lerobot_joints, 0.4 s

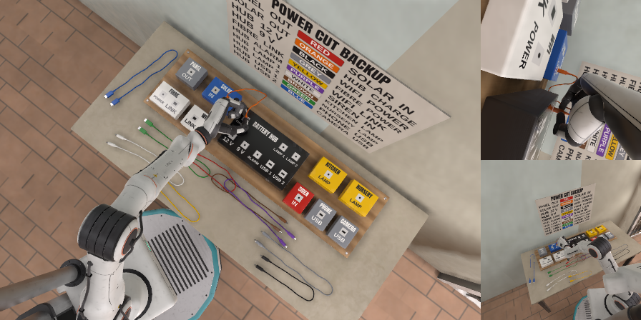R joints -37 39 109 -158 49 73, 727 323 97, 82 -41 -41, 45 89 0, 0, tips 23 52 154, 26 79 156, 9 64 90, -15 60 80, -31 60 72. Torso joints 487. Base. Camera 529 49 1277, 7 13 -99, 86 -51 0
{"j1.pos": -36.8, "j2.pos": 38.7, "j3.pos": 108.6, "j4.pos": -158.3, "j5.pos": 49.2, "j6.pos": 73.3, "grip.pos": 0, "thumb_x.pos": 23.1, "thumb_y.pos": 51.7, "thumb_z.pos": 153.9, "index_x.pos": 25.9, "index_y.pos": 79.1, "index_z.pos": 156.4, "middle_x.pos": 9.2, "middle_y.pos": 63.8, "middle_z.pos": 89.6, "ring_x.pos": -14.6, "ring_y.pos": 60.4, "ring_z.pos": 80.2, "little_x.pos": -31.1, "little_y.pos": 59.7, "little_z.pos": 72.4, "t1.pos": 487.1, "forward.pos": 0.0, "left.pos": 0.0, "turn_left.pos": 0.0}

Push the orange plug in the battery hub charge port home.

{"j1.pos": -36.8, "j2.pos": 38.9, "j3.pos": 108.6, "j4.pos": -158.4, "j5.pos": 49.5, "j6.pos": 73.2, "grip.pos": 5, "thumb_x.pos": 22.8, "thumb_y.pos": 44.6, "thumb_z.pos": 154.5, "index_x.pos": 25.3, "index_y.pos": 86.2, "index_z.pos": 156.2, "middle_x.pos": 9.2, "middle_y.pos": 63.4, "middle_z.pos": 92.7, "ring_x.pos": -14.8, "ring_y.pos": 60.1, "ring_z.pos": 81.1, "little_x.pos": -30.2, "little_y.pos": 58.2, "little_z.pos": 73.8, "t1.pos": 486.8, "forward.pos": 0.0, "left.pos": 0.0, "turn_left.pos": 0.0}
